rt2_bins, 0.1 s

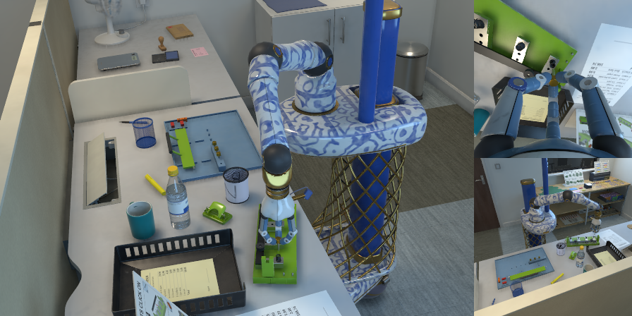R 343 511 130, 1 0 -100, 31 95 1, 10, tips 0 -11 146, 12 7 146, -12 7 146. Base. Camera 635 1588 1106, -15 -83 -54, -97 22 -6

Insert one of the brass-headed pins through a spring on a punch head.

0 129 128 126 127 127 123 255 128 128 128 128 128 128 128 128 128 128 128 128
